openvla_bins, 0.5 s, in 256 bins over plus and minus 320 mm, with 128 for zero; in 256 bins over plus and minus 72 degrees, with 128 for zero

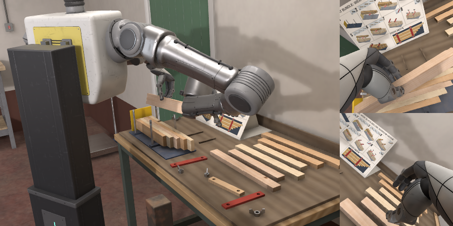R 209 19 1526, 27 81 52, 69 -54 49, 56, tips 13 15 134, 25 87 135, 6 87 135, -11 88 132. L -24 -70 1817, -8 100 3, -79 -4 -62, 13, tips 16 -37 134, 25 -66 135, 6 -66 135, -11 -65 131. Base. Camera 716, -8 -95 -31

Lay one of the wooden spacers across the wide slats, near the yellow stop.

125 169 95 113 130 143 137 128 128 128 128 128 128 128 128 128 128 128 128 92 132 143 146 146 112 0 128 126 127 128 129 127 128 128 128 128 128 128 128 128 128
